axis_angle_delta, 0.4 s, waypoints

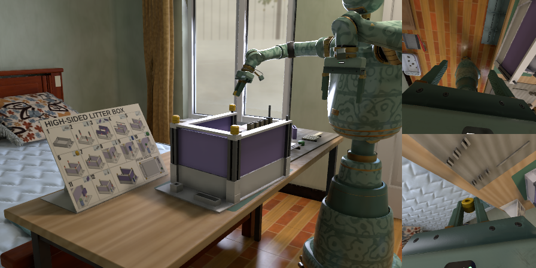R 506 -374 1023, 45 15 -88, -22 97 6, 25. L 369 441 1112, 0 0 -100, 64 -77 0, 95. Base. Camera 953 1497 1265, -13 -96 -23, -99 14 0

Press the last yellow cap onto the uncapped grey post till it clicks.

right position: 0.7 2.6 0.5; rotation: 0.34 -0.54 0.77 5.4; gripper: 1.5
left position: 0.0 0.0 0.0
base: 0.0 0.0 0.0
